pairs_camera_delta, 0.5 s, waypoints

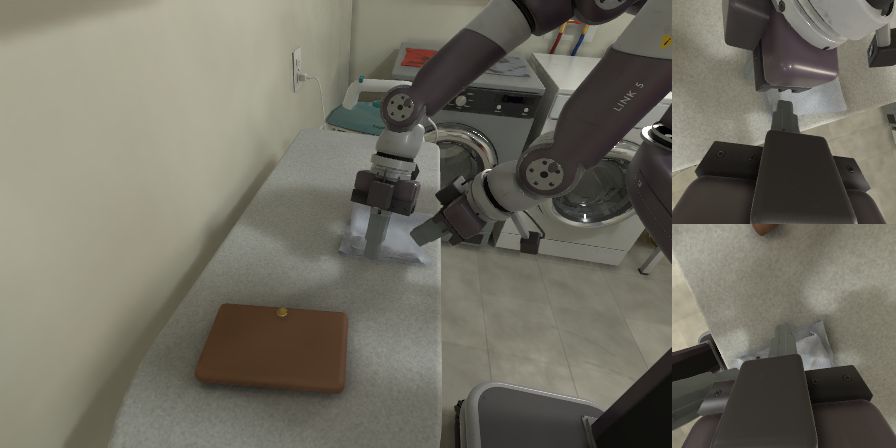R 60 42 610, -19 95 25, -92 -27 30, 0. L 138 18 600, -50 39 78, 61 -48 63, 0. Camera 1314, 3 -78 -62

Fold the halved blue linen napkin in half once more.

R: position x=-9 y=+3 z=+5 rotation rx=-0.1 ry=+0.0 rz=+0.2 | L: position x=-1 y=+0 z=+0
